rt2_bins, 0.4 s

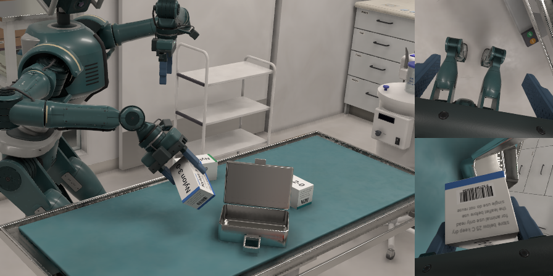R 494 -504 136, 74 -6 -67, 67 -1 74, 59. L 352 -8 245, 0 0 -100, 0 -100 0, 110. Camera 624 -1929 822, -6 92 -37, 99 9 5

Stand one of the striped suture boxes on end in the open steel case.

0 156 122 139 174 126 92 124 128 128 128 128 128 128 0
